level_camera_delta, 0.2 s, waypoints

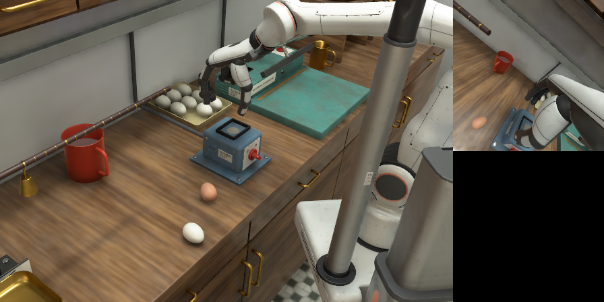R 33 652 1118, 1 100 1, -82 0 57, 80, tips 21 16 176, 33 117 178, 9 117 177, -14 57 94, -30 56 85. Camera 1756, 3 59 81, 100 -6 0

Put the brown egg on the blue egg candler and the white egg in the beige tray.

R497510491499491501501t500500500i500500500m500500500r500500499l501500499
